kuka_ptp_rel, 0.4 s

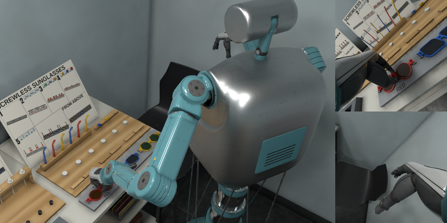R joints 35 10 -12 119 9 -111 16, 485 -201 309, 0 0 -100, 100 0 0, 96, tips 15 -12 123, 21 106 124, 4 106 125. L joints -56 39 20 110 10 -27 53, 188 503 31, 3 -1 -100, -88 -48 -2, 5, tips 15 -33 124, 16 -61 125, 7 -45 63. Torso joints 426. Base. Camera -757 773 1264, 66 -38 -65, -45 -89 7

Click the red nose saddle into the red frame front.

R: PTP_REL {A1 -0.02, A2 0.02, A3 0.04, A4 0.05, A5 0.03, A6 -0.02, A7 -0.01}
L: PTP_REL {A1 -0.16, A2 0.00, A3 0.15, A4 0.27, A5 0.04, A6 -0.15, A7 0.01}
L: GRIP(10.9)
L: SET_thumb({thumb_x -0.1, thumb_y 9.0, thumb_z 1.5})
L: SET_index({index_x -0.7, index_y -7.0, index_z 1.1})
